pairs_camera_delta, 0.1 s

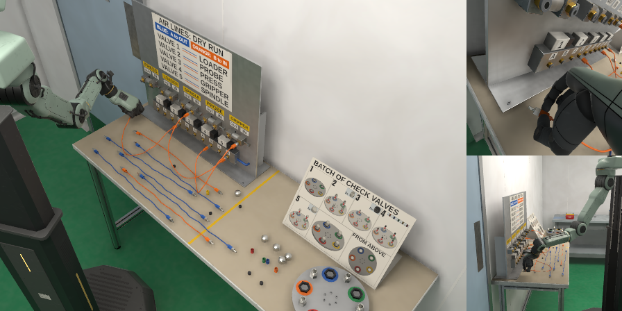R -488 -200 2234, -1 58 82, 97 21 -14, 0, tips 23 43 129, 26 68 131, 8 55 75, -14 52 67. Base. Camera 1464, 0 -71 -70

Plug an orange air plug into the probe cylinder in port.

position x=+3 y=-10 z=-29 rotation rx=+0.0 ry=-1.4 rz=-1.4 grip=+1 thumb thumb_x=+2 thumb_y=+12 thumb_z=-6 index index_x=+1 index_y=-12 index_z=-7 middle middle_x=+0 middle_y=+0 middle_z=+1 ring ring_x=+0 ring_y=+0 ring_z=+0 | base forward=+0 left=+0 turn_left=+0.0
